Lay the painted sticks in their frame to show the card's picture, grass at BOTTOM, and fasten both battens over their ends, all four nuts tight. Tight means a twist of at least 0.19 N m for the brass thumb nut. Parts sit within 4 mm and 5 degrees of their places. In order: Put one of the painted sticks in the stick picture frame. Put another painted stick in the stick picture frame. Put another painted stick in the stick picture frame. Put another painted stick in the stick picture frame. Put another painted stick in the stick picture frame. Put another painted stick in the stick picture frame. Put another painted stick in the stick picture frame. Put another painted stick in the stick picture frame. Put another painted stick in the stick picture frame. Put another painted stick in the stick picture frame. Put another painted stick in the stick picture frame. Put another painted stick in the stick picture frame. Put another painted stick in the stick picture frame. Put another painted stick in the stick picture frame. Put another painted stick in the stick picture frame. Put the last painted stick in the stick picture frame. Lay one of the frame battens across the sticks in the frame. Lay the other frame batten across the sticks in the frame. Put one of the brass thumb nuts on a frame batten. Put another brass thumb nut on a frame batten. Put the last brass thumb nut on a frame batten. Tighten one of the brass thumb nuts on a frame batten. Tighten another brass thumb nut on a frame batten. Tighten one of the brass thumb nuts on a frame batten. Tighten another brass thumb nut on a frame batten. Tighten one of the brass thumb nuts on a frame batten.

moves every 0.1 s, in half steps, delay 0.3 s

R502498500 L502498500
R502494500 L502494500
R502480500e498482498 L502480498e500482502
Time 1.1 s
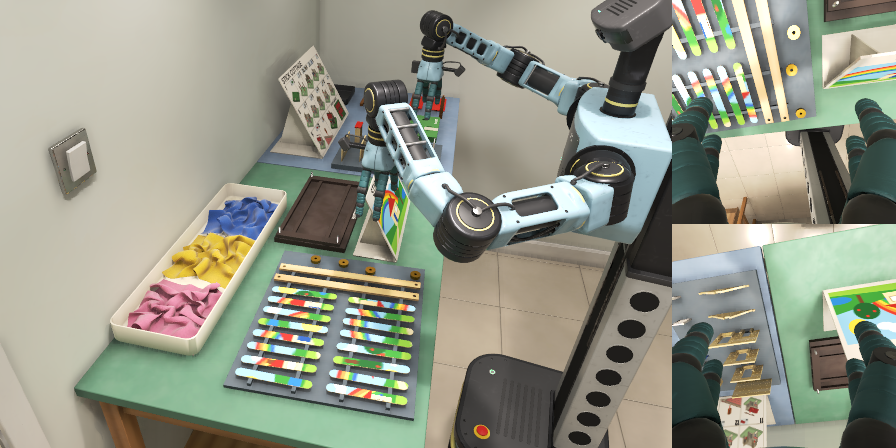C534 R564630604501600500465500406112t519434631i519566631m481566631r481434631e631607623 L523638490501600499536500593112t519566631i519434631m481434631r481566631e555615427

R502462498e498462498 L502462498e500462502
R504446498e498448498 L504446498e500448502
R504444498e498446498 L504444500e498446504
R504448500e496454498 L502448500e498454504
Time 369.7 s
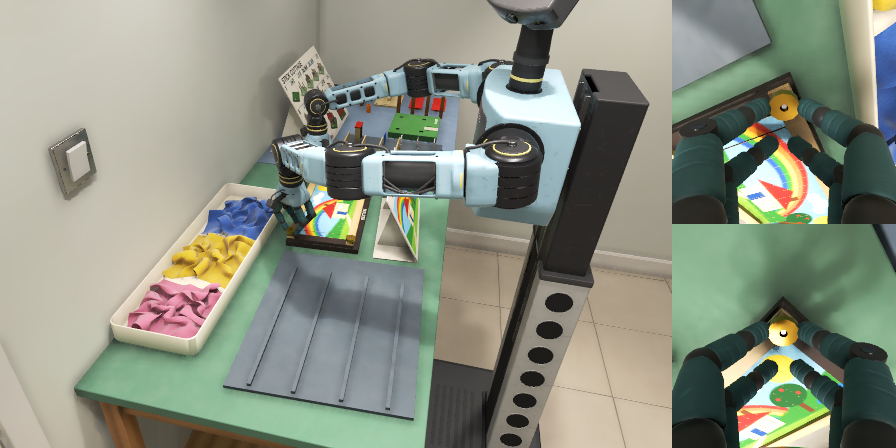C534 R488684600504600494582500557020t519482631i519518631m481513630r481487629e560611610 L475684529505600508418500557020t519518631i519482630m481488629r481511629e508608460

R485500503500638500500t500505499 L505500480500630500500t500496499i500506499m500499501r500502501
R487500506499638502500e494496499 L500500479500632500500t500497499i500504498m500496501r500504501
R490498510500638500500 L496500479500632500500t500498500i500503499r500504502
R492498514500638500500 L492500482500630500500t500499500m500496501r500504501
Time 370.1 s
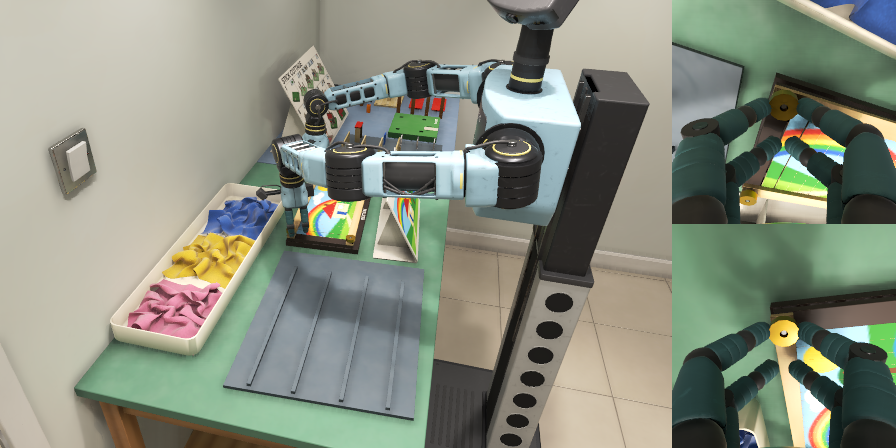C534 R484685599497600493593500464020t519482631i519518631m481512629r481488629e560612610 L477684526509600500496500600019t519517631i519482631m481490628r481508628e508608460

R495498516500638500500 L489500482500630500500
R500498516502640501500m500501501r500499500 L486500488500630500500
R504498516502640501500i500495499 L485498489500632500500
R510498515500638500500t500505499 L482498494500632500500i500505499r500499500
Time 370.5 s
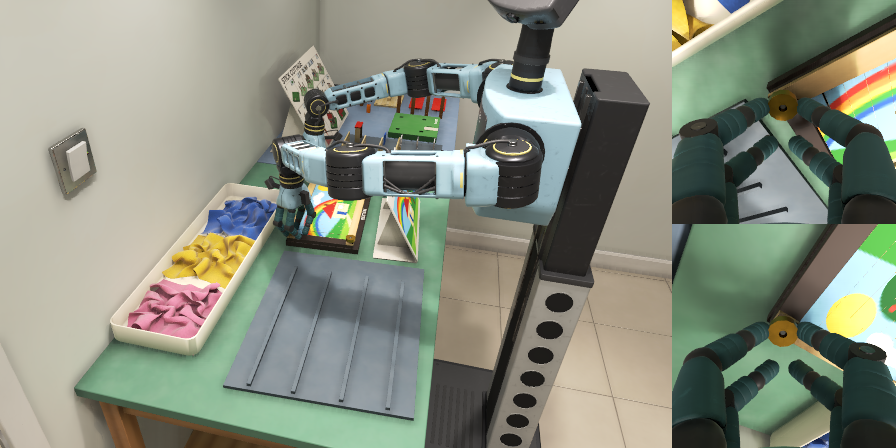C534 R481684602493600497533500405020t519481631i519517631m481512629r481488629e560612610 L476684523506600493571500571020t519517631i519481631m481487630r481512630e508608461

R513498514500634500500m500501500r500499500 L482500499500630500500t500498500m500501500
R512498511500616500500m500501500r500499500 L483500502500630500500i500506498
R512498507500592500500t500504498i500495498m500502500r500498500 L485498505500628500500
R510498503500556500500t500503499i500496499m500502501r500498501 L488498505500610500500i500504499m500499500r500501500
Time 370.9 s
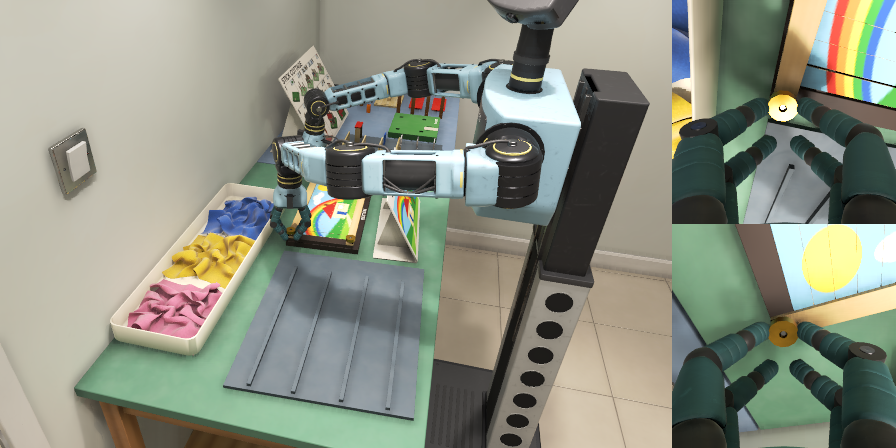C534 R482684606494600504448500414020t519482631i519518631m481513629r481487629e561612610 L473684522499600491600500496020t519517631i519481631m481486630r481513630e508608460

Rt500502499i500497499 L492498507500586500500t500499499i500503499
Rt500501500i500499500m500499500r500501500 L496498502500552500500m500498500r500502500
Rt500499500i500501500m500500499r500500499 Li500502500m500498501r500502501
Rt500496500i500503500m500502499r500498499 Li500503499m500499500r500501500
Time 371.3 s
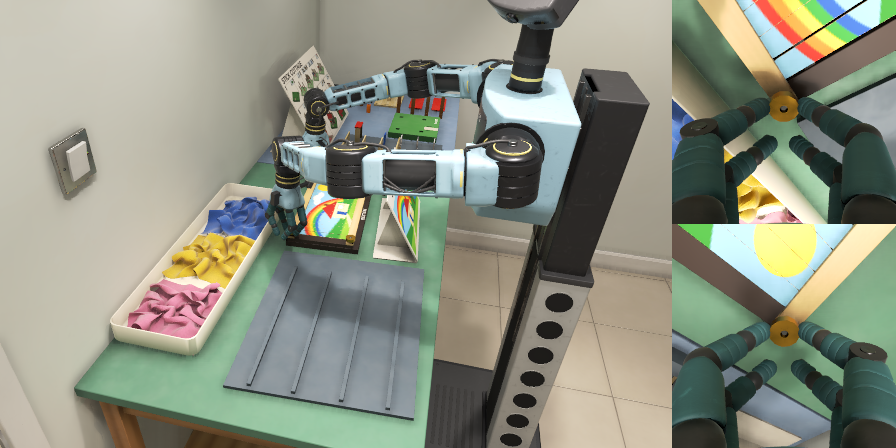C534 R484684608497600507413500451020t519482631i519519631m481514630r481485630e561612610 L470684523494600494570500429020t519518631i519482631m481486630r481513630e508608461

Rt500494500i500505500m500505500r500495500 Lt499495499i500507498m500504499r500496499
R501498498m500507501r500493501 L504498498502500501500i500509497m500506498r500494498
Rm500507501
Ri500501499m500505501r500495501 Lm500503499r500497499
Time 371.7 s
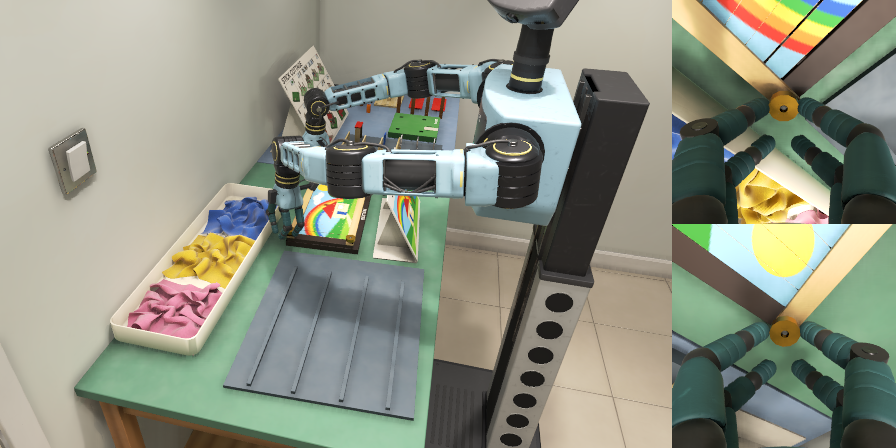C534 R484684608497600507412500452025t519480631i519521632m481515629r481485629e561612610 L469684523493600495558500418021t519518631i519481631m481485630r481514630e508608461

R502498497502496501500t500501500r500497501 L501498498t500497499i500505498m500499500r500500501
R499496495502474501500t500501500m500502501 Lt500499500i500502500r500501501
R495496493500444500500 L502498497500496500500t500501500i500499500m500498500r500503500
R493496489500408500500 L506498494500474500500t500503500i500496500m500496500r500504500
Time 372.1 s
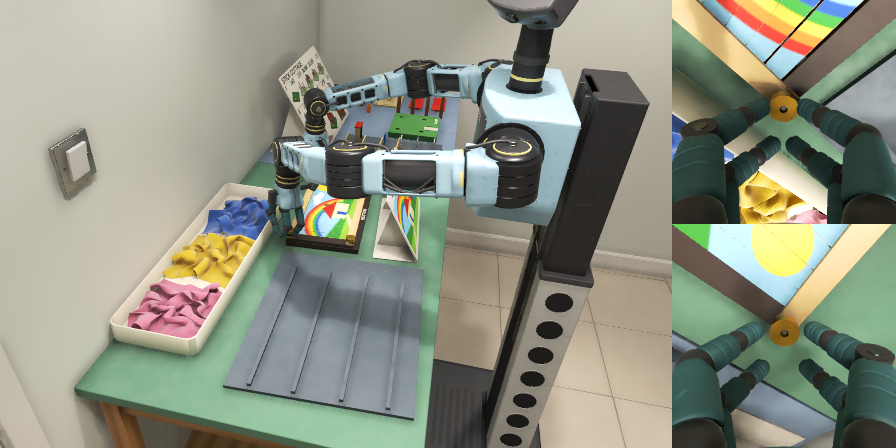C534 R484684608497600507412500452032t519476631i519524631m481522630r481478630e561612610 L469684523492600495558500418019t518517631i519482631m481490629r481509629e508607460

R491498483500382500500 L508498491500444500500t500505500i500495500m500494501r500506500
R493498480500368500500 L513498489500408500500t500506500i500494500m500491502r500510502
R495498476500362500500 L519498488500382500500t500503500i500497500m500492502r500509502
R500498477500360500500 L522498490500368500500i500499500m500494501r500507501e500498507
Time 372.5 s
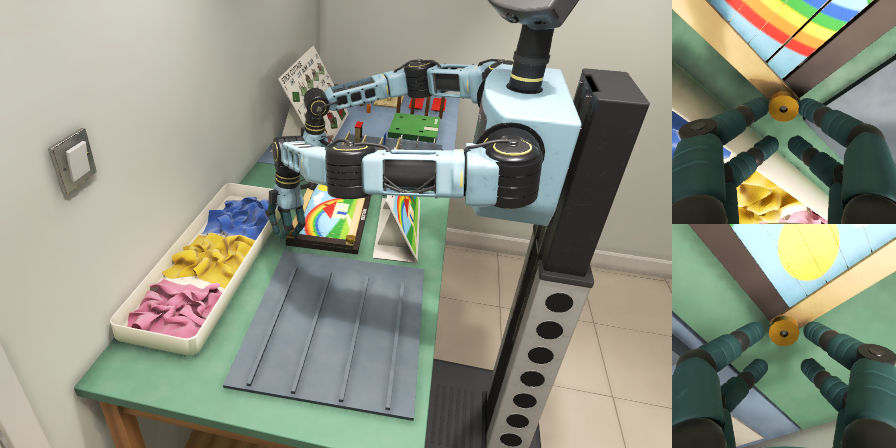C534 R482684607494600505438500422031t519477631i519524631m481523631r481477631e561612610 L470684523493600494565500424024t518519631i519480631m481487629r481512629e508607461

R504498477500360500500 L523498492500362500500m500496501r500505501
R510498478500362500500 L522498499500360500500
R514498480500362500500 L521498503500360500500
R516498484500360500500 L518498508500360500500m500499500r500501500
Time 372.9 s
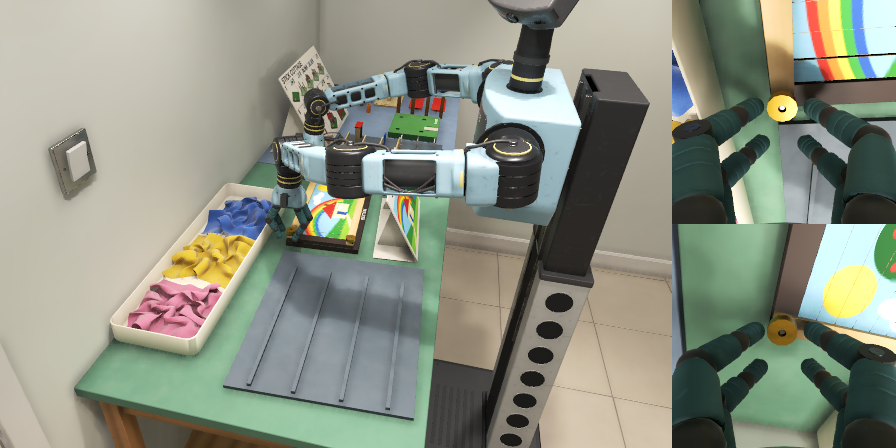C534 R481684603493600499520500402031t519477631i519524631m481523631r481477631e561612610 L472684522499600491599500487032t518524631i519476631m481479631r481521631e508607460

R519498488500360500500e495494497 L517500510500362500500
R522498494500360500500 L514500512500362500500
R523498497500362500500 L512498516500362500500
R522498501500362500500 L506498517500360500500
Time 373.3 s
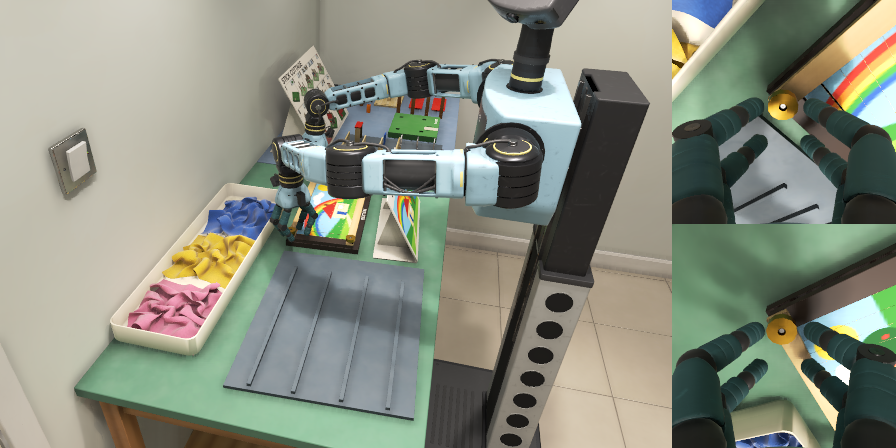C534 R483684599497600493588500452031t519477631i519524631m481523631r481477631e561612610 L475684523506600493573500569031t518523631i519476631m481477631r481523631e508607461

R520498505500362500500 L502498517502360501500
R518498508500360500500 L497500517502360501500
R516496512500360500500 L494498515500362500500
R513496514500360500500 L488498514500362500500e502494508
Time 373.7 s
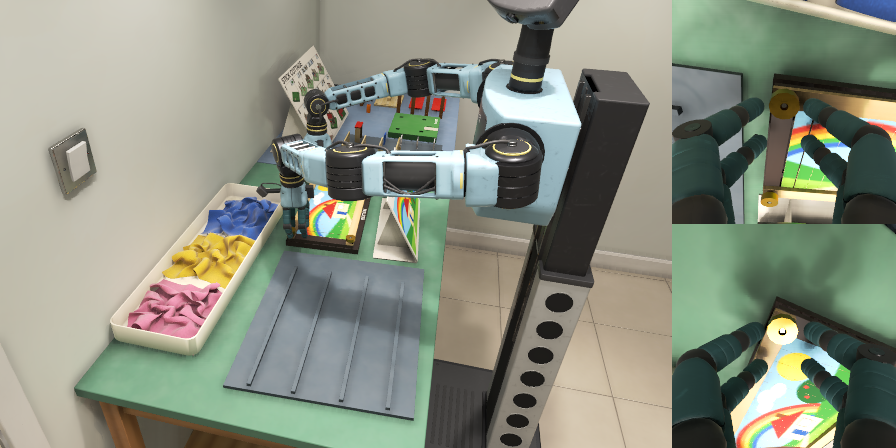C534 R487684599503600493593500537031t519477631i519524631m481523631r481477631e561611610 L477684526509600500494501600031t518523631i519476631m481477631r481523631e508608461

R509498517500362500500 L485498510500360500500
R506500517500362500500 L483498506500360500500
R501500519500360500500 L483500502500360500500
R496498519500360500500 L482498499502362501500
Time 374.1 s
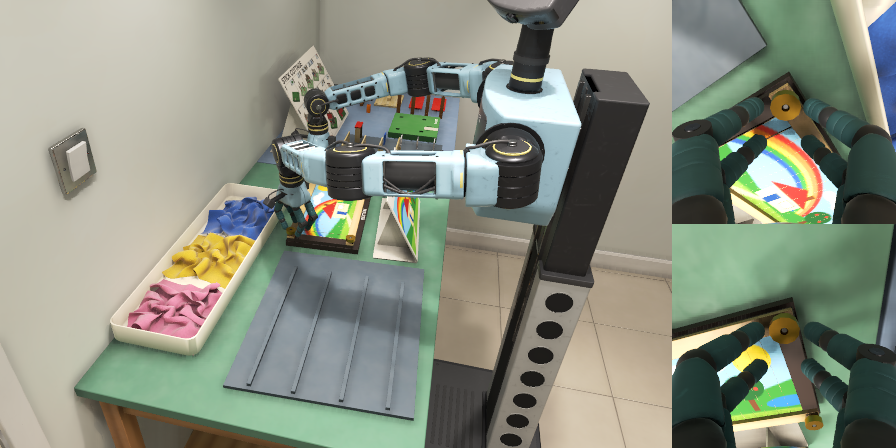C534 R490684602507600498530500595031t519477631i519524631m481523631r481477631e560611610 L475684529506600507419500559031t518523631i519476631m481477631r481524631e508608460

R491498516500360500500 L482498494502362501500
R489498512502362501500 L484498488500362500500
R488498509502366501500 L484500484500360500500
R487498506502384501500 L488500481500360500500
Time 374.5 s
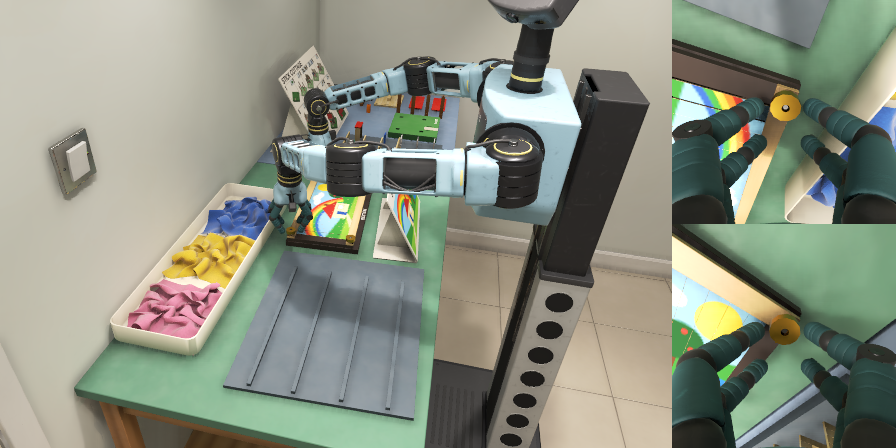C534 R490684606506600503446501584031t519477631i519524631m481523631r481477631e560610610 L472684530498600509403500476031t518523631i519476631m481477631r481524631e508607461

R489498503501408498500 L493500480500364500500
R492498498500444500500 L498498480500382500500
R498498496500474500500 L500498484500408500500
L500498488500444500500
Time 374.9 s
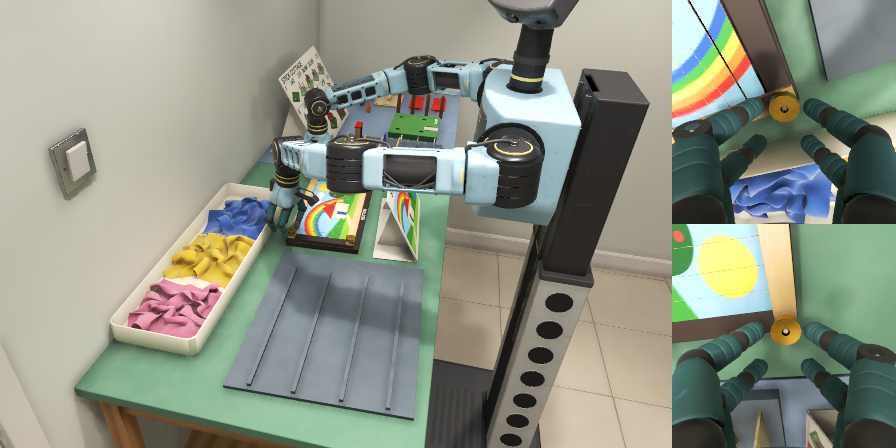C534 R487684608501600508402500520031t519477631i519524631m481523631r481477631e560610611 L469684527492600504457500410031t518523631i519476631m481477631r481524631e508606461

L501498494
hold
hold
hold
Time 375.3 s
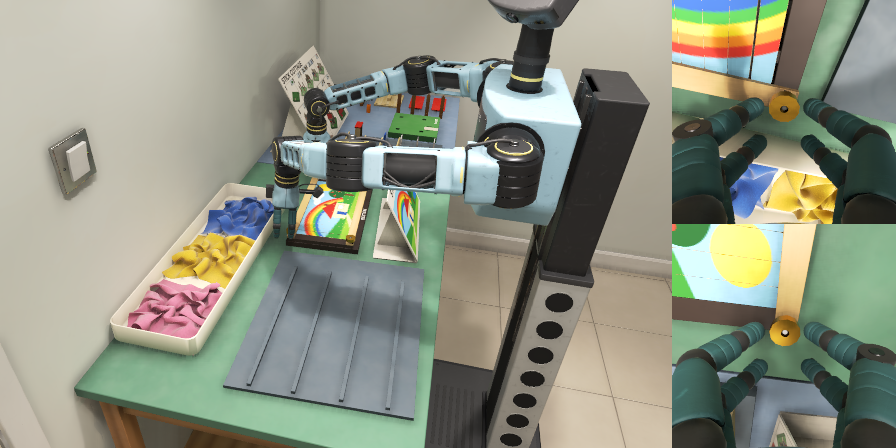C534 R486684608500600508400500502031t519477631i519524631m481523631r481477631e560610610 L468684525491600499508500400031t518523631i519476631m481477631r481523631e508605462

R499496497
R499494497t500505500i500496500m500495500r500505500 Lt500495500i500505500m500505500r500495500
hold
Rt500505500m500495500 L504498498t500495500i500505500m500505500r500495500
Rt500503500i500496500m500496500r500503500 Lt500498499i500503499m500503499r500497499
Ri500499500 Lt500492497i500511496m500510496r500489496
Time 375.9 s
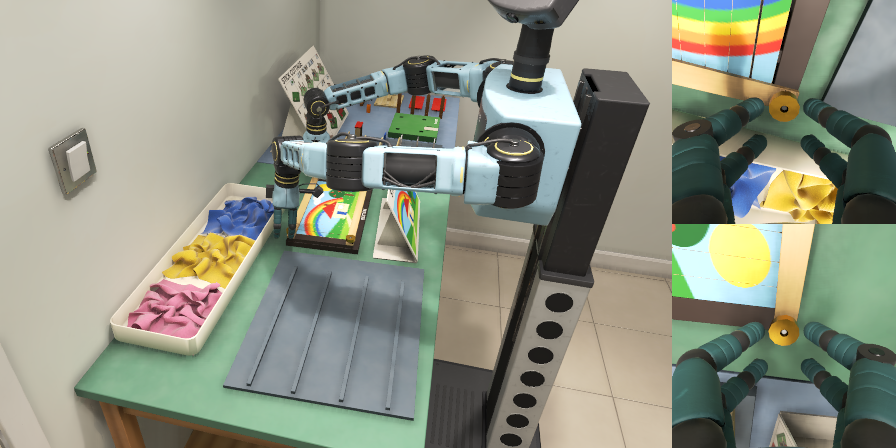C534 R486684608500600508400500503030t519477631i519524631m481523631r481478631e560610610 L468684525491600499509500400030t518523631i519477631m481477631r481523631e508605462

Rt500505498i500494498m500493497r500507497 Lt500489496i500515494m500515494r500485494
R502498497500504500500t500507497i500492497m500491496r500509496 L502498497502504501500i500516494m500515494r500485494
R505498496500526500500m500493497r500508497 L502498501502526501500t500490496
R509498496500556500500t500507498i500491498m500494498r500506498 L502498504500556500500t500491497i500514495m500503499r500497499
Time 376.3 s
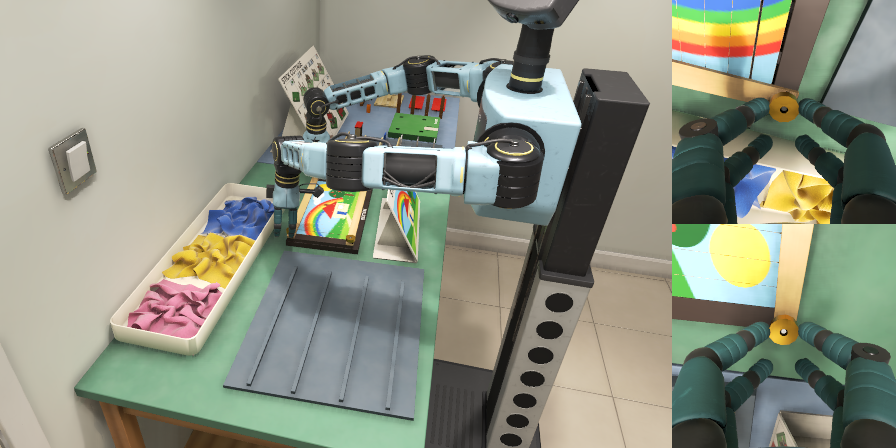C534 R486684608500600508400500503022t519482631i519519631m481517631r481482631e560609610 L469684525491600499509500400021t518518631i519481631m481483630r481517630e508605462

R514496492500592500500t500508498i500490497m500495499r500505499e493496496 L506498510500592500500t500493497i500512496m500500501r500500501
R518496489500618500500 L508498514500618500500t500494498i500510497m500499501r500501501
R518496485500634500500i500491497m500498500r500502500 L513498514500632500500i500509497m500498501r500502501
R515498481500638500500t500506498i500493498m500502501r500498501 L517498514500638500500t500494499
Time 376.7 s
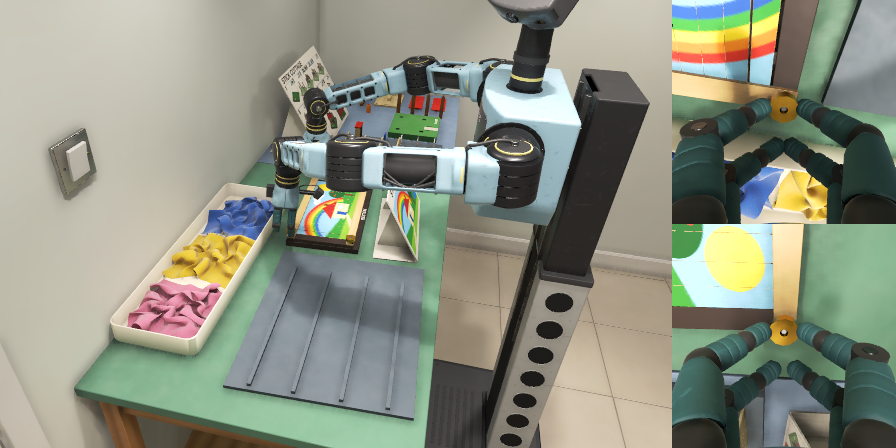C534 R487684608502600507402500518019t518483631i519518630m481510628r481490628e560610610 L469684526491600501494500400018t518517630i519483630m481494626r481506626e508605461

R512498479500640500500t500504499i500495499m500504502r500496502 L521498512500640500500t500495499i500508498m500498501r500502501
R507498479500640500500t500502499i500497499m500505502r500495502 L523498508502640501500
R503498479500640500500i500498500m500505502r500494502 L524498502502638501500i500506498m500498501r500502501
R499498478501638498500t500501499m500505501 L524498498500638500500i500505499m500498501r500502501
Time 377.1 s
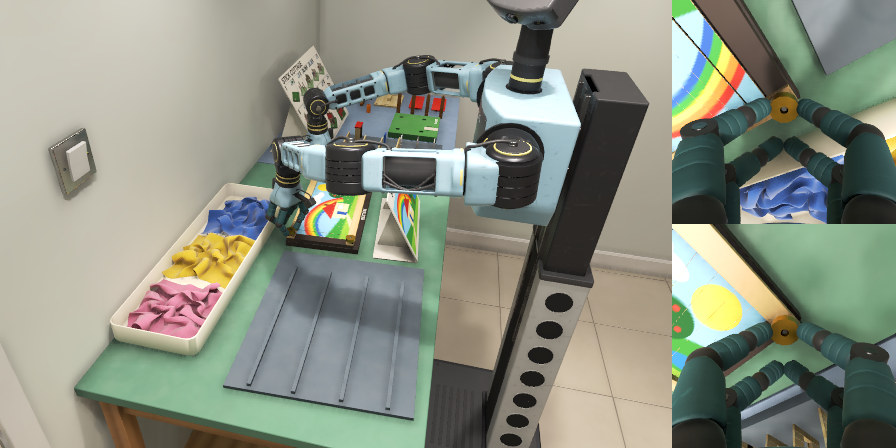C534 R490684606506600504443500582019t518483631i519518630m481507628r481492628e560609610 L470684528494600507425500434019t518518630i519483630m481492627r481508628e508606461

R494498478500638500500t500501500i500499500m500504501r500496501 L523498492500640500500t500495499i500504499m500497501r500503501
R491498479500640500500i500497499m500502500r500498500 L522498490500640500500t500496499i500503499m500497501r500503501
R488498484500640500500t501503500i500493498m500498500r500502500 L521498484500640500500m500497501r500503501
R486498488500640500500i500492497m500497499r500503499 L517498482500638500500t500497499i500503499
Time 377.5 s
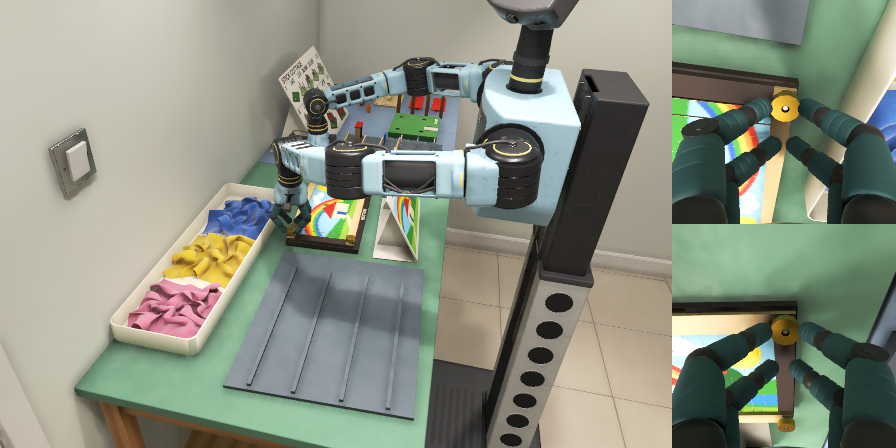C534 R490684602507600498527500596020t518483631i519520631m481513630r481487630e560611610 L473684529501600509401500515019t518518631i519483630m481490628r481510628e508608460

R483498493500638500500t500504499m500496499r500504499 L513500477500638500500m500498501r500502501
R482498494500638500500t500503499i500494499m500499500r500501500e495498497 L507500476500640500500i500503499m500499500r500501500e502496508
R482498499500640500500t500502499i500496499m500501500r500499500 L502498476500640500500t500496499
R483498502502640501500i500497500m500503501r500498501 L500498477500640500500i500504499
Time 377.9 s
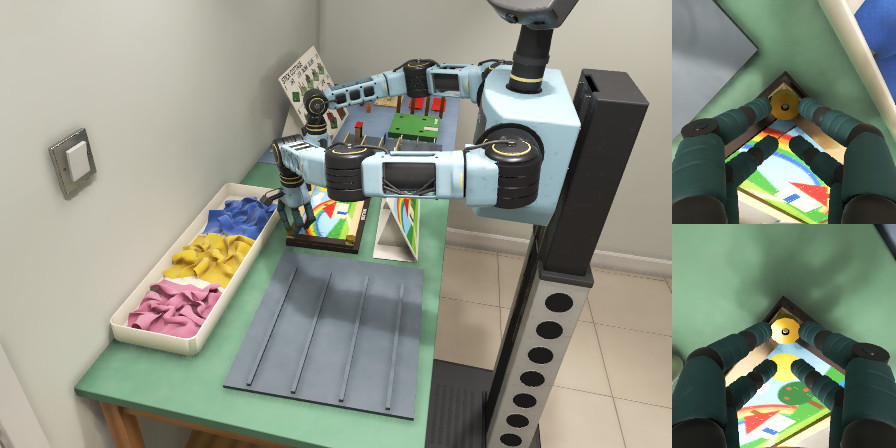C534 R487684599504600493587500550020t518483631i519519631m481514630r481486630e560612610 L476684528507600505440500580020t519518631i519483631m481488629r481512629e508609460

R484500507502640501500t500502500r500497501 L494498478500638500500t500494498i500507498m500503499r500497499
R487500511500640500500i500498500 L490500481500638500500i500508497
R492500514500640500500i500498499 L487500483500640500500
R495500516500638500500m500501500 L484498488500640500500t500496499i501508498
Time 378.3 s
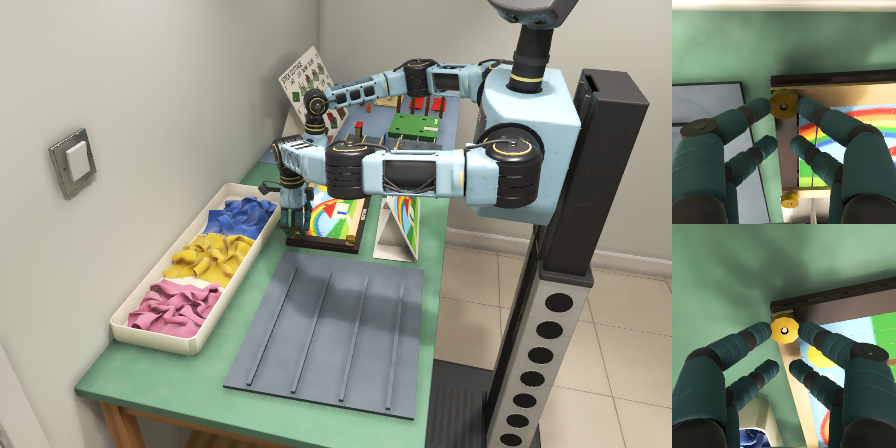C534 R483684599496600493589500455020t519483631i519519631m481513630r481487630e560612610 L477684524508600497534500594020t519517631i519482631m481486629r481514630e508608460

R500500516500638500500r500499500 L482498492500640500500i501507498
R504500516500640500500i500499499m500501500 L481498496500640500500t500497499i501507498m500499500r500501500
R510500515500640500500t500503499i500499500m500501500 L483498502500640500500i501507498
R513500514500636500500r500499500 L484498504500636500500t499498500i501506499m500498501r500502501
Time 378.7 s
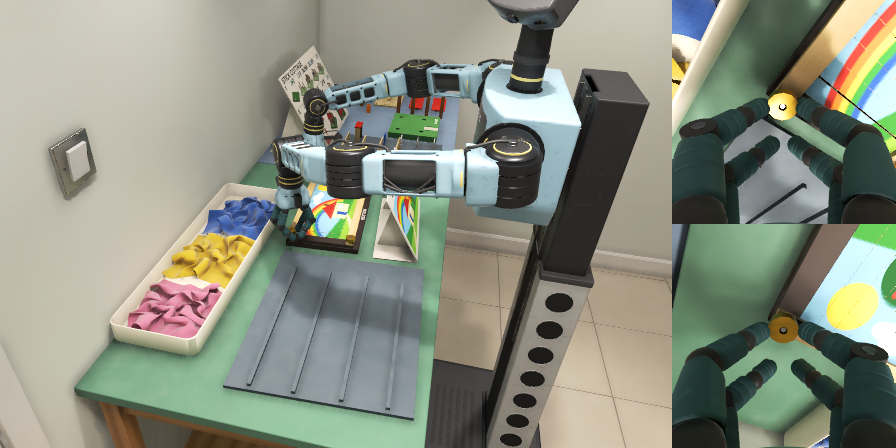C534 R481684603493600499523500403021t518482632i519519631m481514630r481485630e560612610 L474684522503600492594500534019t519517630i519481631m481489629r481511629e508607460

R513500510502618501500 L489498507502618501500i501506499
R513498505502592501500i500498500m500499500r500501500e495496497 L493498508502592501500t500497499i501507498
R509498501500556500500t500504499i500496499m500498500r500502500 L497498505502556501500i501506498
R504498498499526502500i500497499 Lt500499499i501504498
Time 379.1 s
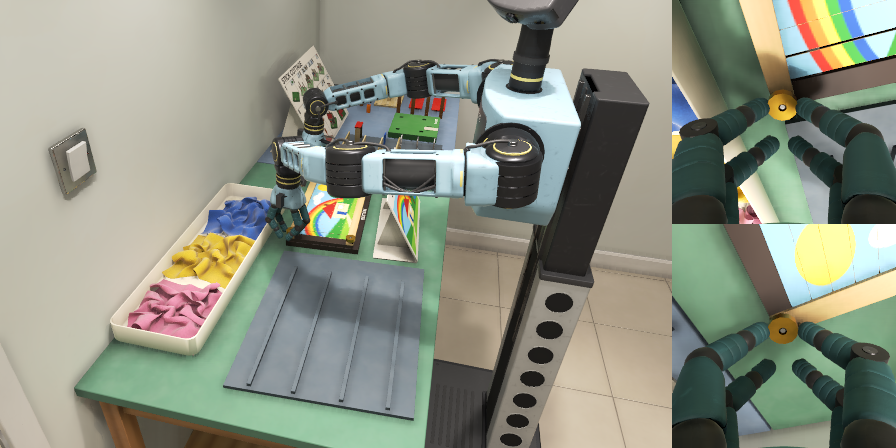C534 R482684607494600505440500420022t518481632i519519631m481515630r481485630e560612610 L471684522496600492586500450020t519517631i519481631m481488629r481512629e508607461

Rt500501500i500499500m500500499r500500499 Lt500499500i500501500
Rt500499500i500502500m500503500r500497500 L504498498500500500500t500501500i500498500m500499500r500501500
Rt500497500i500504500m500505500r500495500 Lt500503500i500496500m500497500r500503500
Rt500495500i500506500m500507501r500493501 Lt500505500i500494500m500494500r500506500
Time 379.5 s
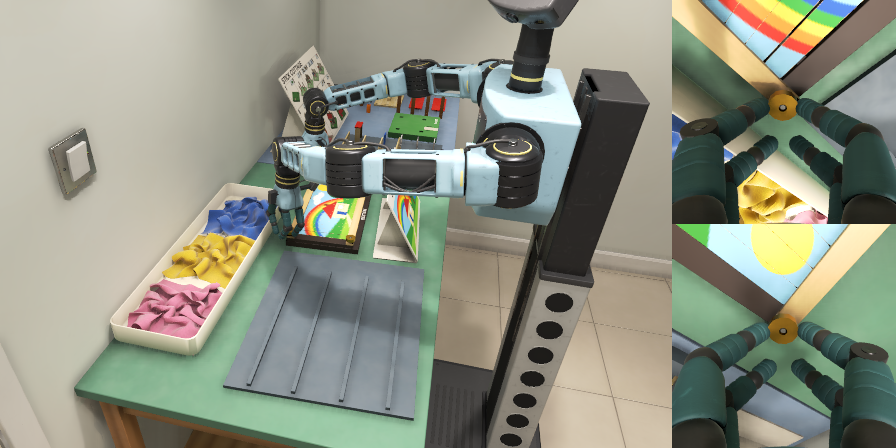C534 R483684608497600507413501451021t518482632i519519631m481514630r481485630e560612610 L469684523492600495559500419020t519517631i519481631m481487630r481513630e508607460

Ri500503500 Lt500506500m500492501r500508501
Lt500504500i500498500m500493501r500507501
R504498498m500503500r500497500 Lm500494501r500506501
R504498498500496500500t500500499 L504498498500496500500i500501500
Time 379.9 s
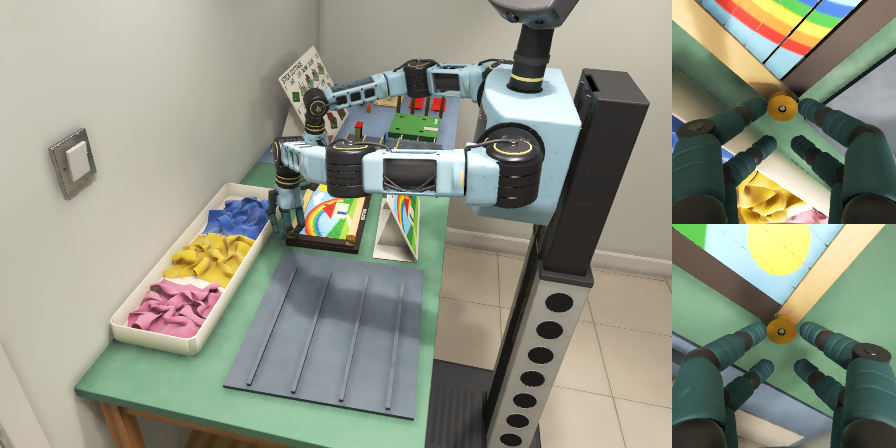C534 R483684608496600507412500453027t518478632i519522631m481518630r481482630e560612610 L470684523492600495558500418026t518520631i519478631m481485630r481515630e508607460

R500498496500474500500m500502500r500498500 L505500496500474500500
R495498493500444500500 L507500492500444500500
R493496489500408500500 L512500491500408500500
R491496483500382500500t501500500 L518498489500382500500
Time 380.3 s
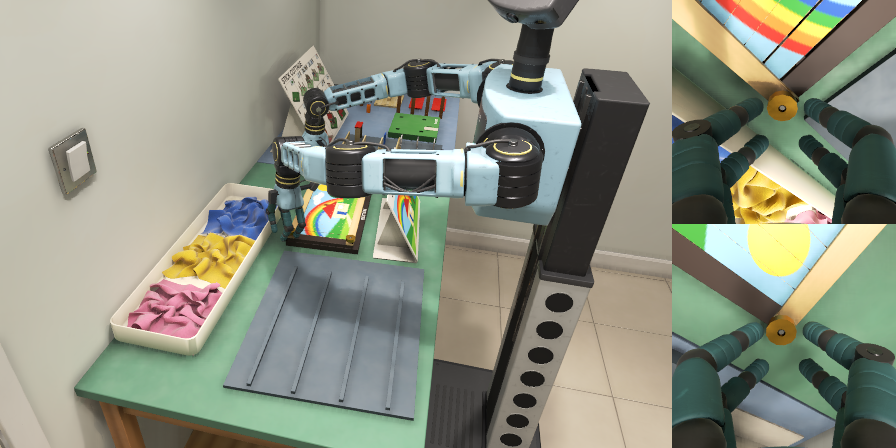C534 R483684607496600507412500452031t518476632i519523631m481522631r481478631e560612610 L470684523492600495558500419032t518524631i519475631m481478631r481522631e508607460

R493496480500366500500m500501500 L522498490500368500500
R495496476502362501500 L523496492500362500500
R500496477502362501500 L523496497500360500500
R506498478500362500500 L520498502500360500500
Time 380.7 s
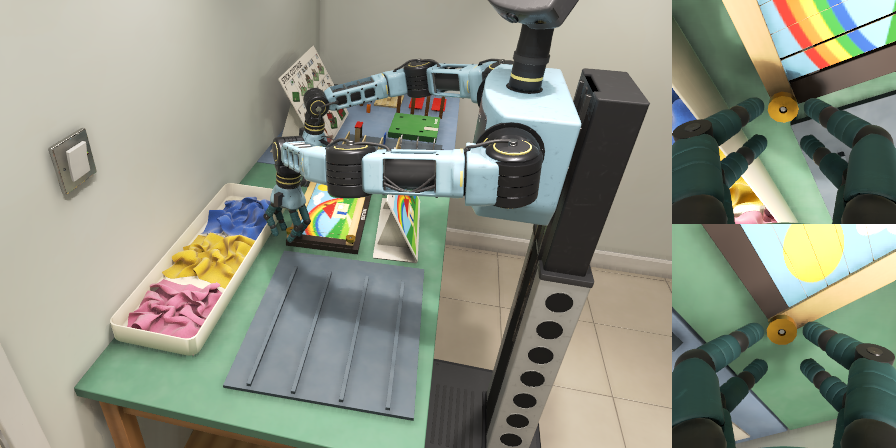C534 R482684606494600504446500416031t518476631i519523631m481523631r481477631e560612610 L471684522496600492590500457032t518524631i519476631m481477631r481523631e508607461

R511500481500360500500 L519498506500362500500
R515500481500360500500 L519498511500362500500e501500503
R518498485500360500500 L515498513500362500500e501498503
R520498486500362500500 L510498515500360500500
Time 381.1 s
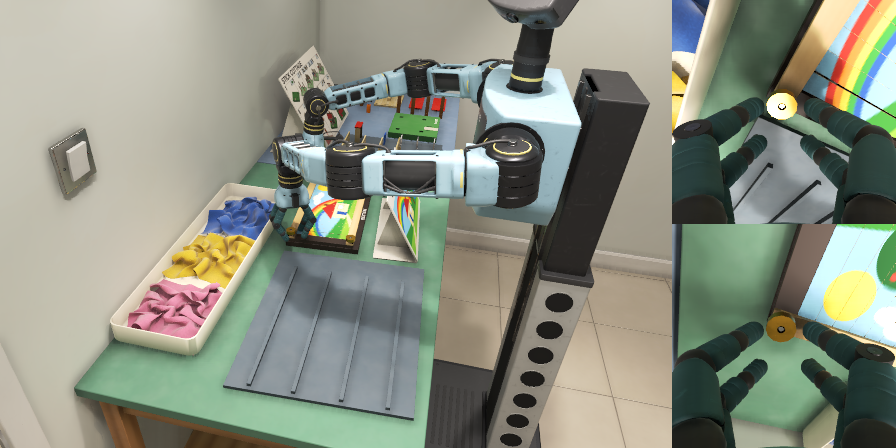C534 R481684602493600498530500405031t519476631i519523631m481523631r481477631e560612610 L475684522504600492591500541032t518524631i519476631m481477631r481523631e508608460

R521498491500362500500 L504500516500360500500
R522498494500360500500 L501502519500360500500
R521498500500360500500 L496500519500362500500
R520498505500360500500 L493498517500362500500
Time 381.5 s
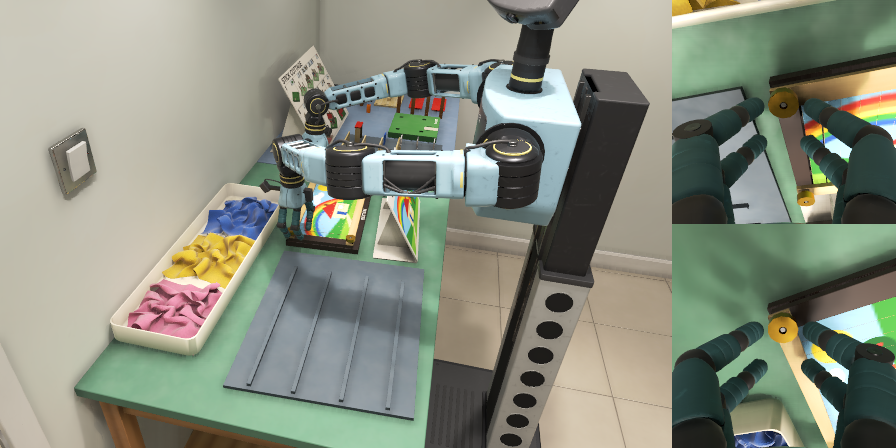C534 R484684599497600493593500462031t519476631i519523631m481524631r481477631e560612610 L477684525509600497527500596032t518524631i519476631m481477631r481523631e508608460

R520496509500362500500 L489498512502362501500
R518496513500362500500e492490498 L486498508502360501500
R512496516500360500500 L484498504500360500500
R508498518500360500500 L483498502500360500500
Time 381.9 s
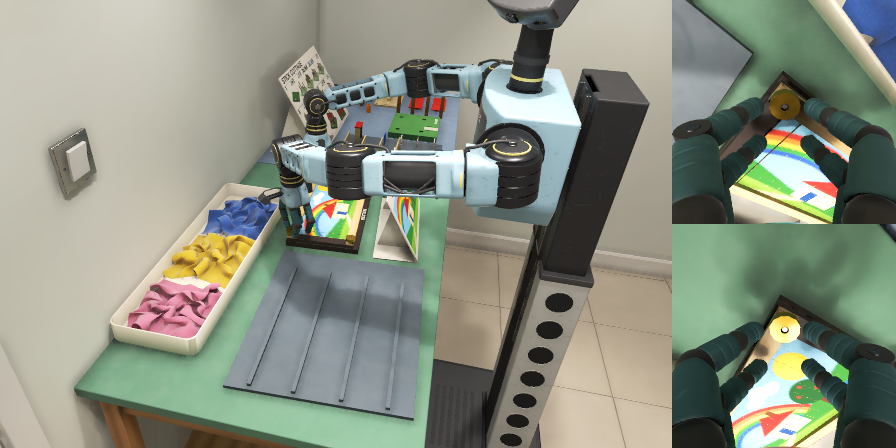C534 R488684599504600493588500547031t519476631i519523631m481524631r481477631e560612610 L476684528508600505443501582032t518524631i519476631m481477631r481523631e508608461

R503498518500360500500 L480500498500362500500
R499498518500362500500 L482500494500362500500
R495498516500362500500 L484500488500360500500
R492498514500362500500 L486498485502360501500
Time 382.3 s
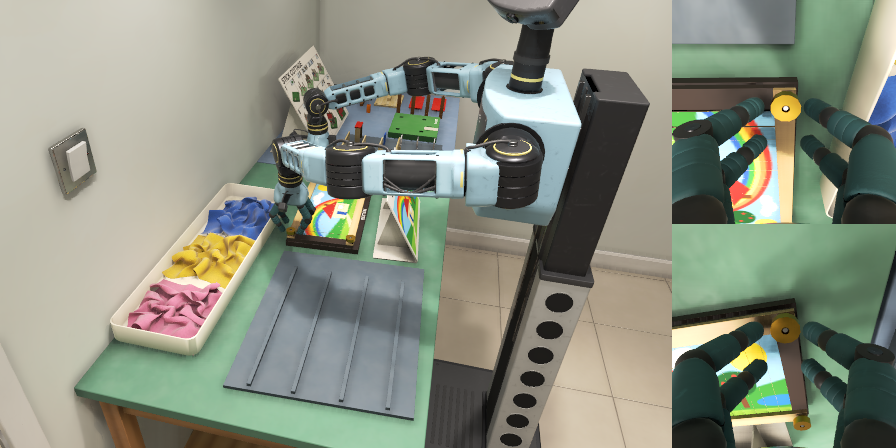C534 R490684602508600498520500598031t519476631i519523631m481524631r481477631e560610610 L473684529501600509400500508032t518524631i519476631m481477631r481523631e508607460

R489498512500360500500 L488498481502360501500e499488509
R486500508500364500500 L490498481500364500500
R487500506500382500500 L497500482500384500500
R490500501502408501500 L500498484500408500500
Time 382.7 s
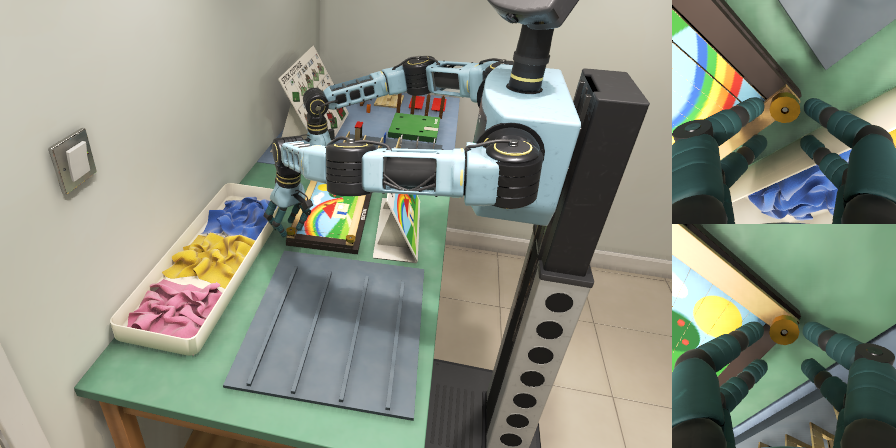C534 R489684606506600504437500578031t519476631i519523631m481524631r481477631e560610610 L470684528494600506430500428032t518524631i519476631m481477631r481523631e508606461

R494498499502444501500 L503498488500444500500
hold
hold
hold
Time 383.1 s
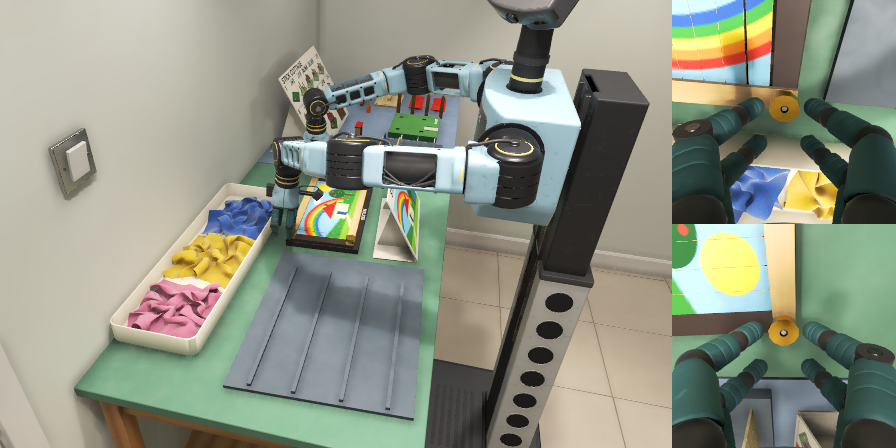C534 R486684608501600507401500514031t519476631i519523631m481524631r481477631e560609610 L468684526491600500498500400032t518524631i519476631m481477631r481523631e508604462

hold
R503498499
R503500499t500505500i500495500m500496500r500504500 Lt500495500i500505500m500504500r500496500
L501498498
R501498498i500495500m500496500r500504500 Li500505500m500504500r500496500
R501498498t500504500i500497500m500496500r500504500 Li500502500m500502500r500499500
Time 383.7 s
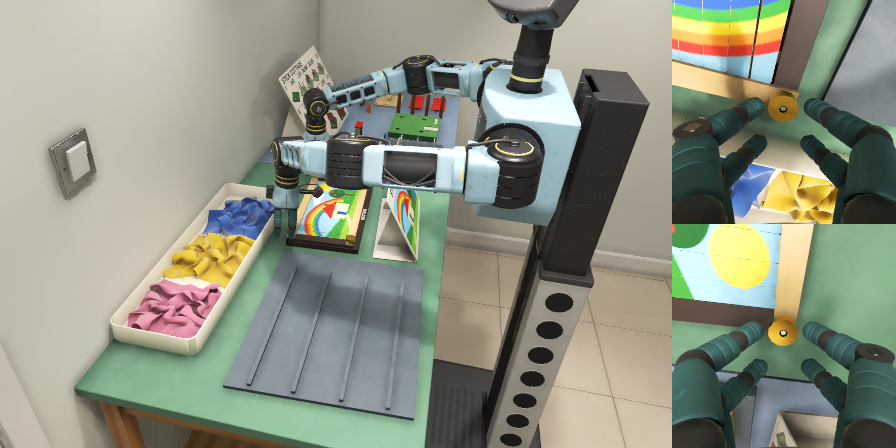C534 R486684608500600508400500503031t519476631i519523631m481524631r481477631e560609610 L469684525491600499509500400032t518524631i519476631m481477631r481523631e508604462

Rt500505499i500493498m500493498r500507498 Lt500495499i500509497m500508498r500492498
Rt500511496i500484494m500484495r500515495 Lt500489496i500518493m500517494r500483494
R502498497500504500500t500515494i500477490m500479491r500521491 L504500498500504500500t500484494i500525489m500523490r500476490
R506498497500526500500t500512495i500481492m500486494r500514494 L502498501500526500500t500487495i500521491m500516493r500484493
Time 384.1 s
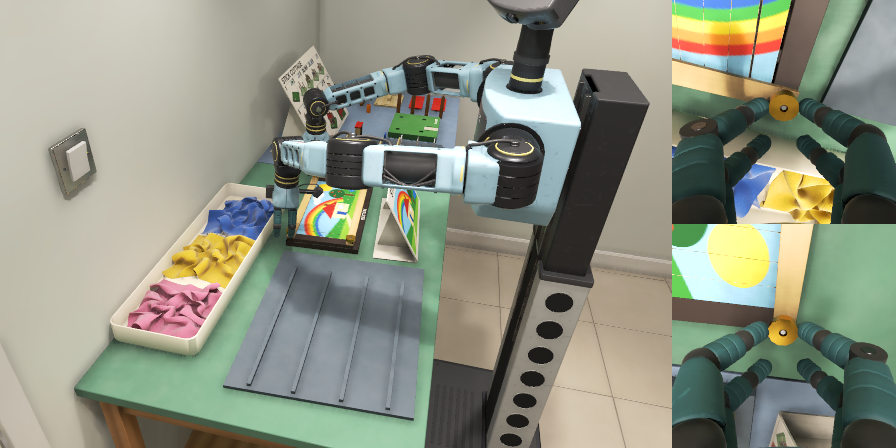C534 R486684608500600508400500503021t519481631i519518631m481519631r481482631e560609610 L468684525491600499509500400023t518519631i519480631m481481631r481519631e508604462

R509496496500556500500t500511496i500483494m500495498r500506498 L503498506502556501500t500488496i500519493m500507498r500493498
R516496493500592500500t500509497i500487495m500500501r500501500 L506498510502592501500t500491497i500515494m500502499r500498499
R518496489500618500500t500507498i500489496m500502501r500498501 L511498513500618500500t500492498i500513496m500500501r500500501
R518496485500634500500t500506498i500491497m500503501r500497501 L513498514500632500500t500494499i500510497m500498501r500502501
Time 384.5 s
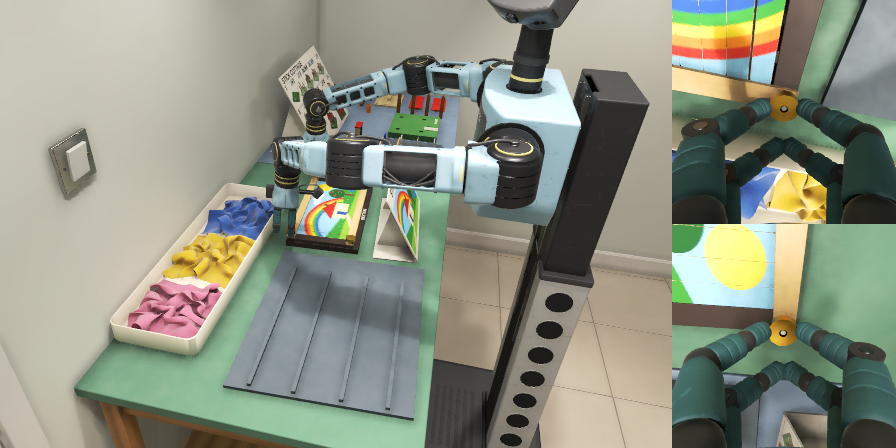C534 R486684608501600508400500508018t519483630i519516631m481506626r481494626e560609610 L468684525491600500504500400018t518517630i519483631m481494626r481506626e508604462

R515496481500638500500t500505499i500493498m500504502r500496502e498500496 L518500513500638500500t500495499i500508498m500496502r500504502
R512496479500640500500t500504499i500494498m500505502r500495502e498500496 L520500509500640500500t500496499i500506499m500495502r500505502
R508496477500640500500e499500497 L522500506500640500500t500497499i500504499m500494502r500506502
R504498477500640500500t500503499i500494498m500504501r500496501 L522498501500638500500i500503499
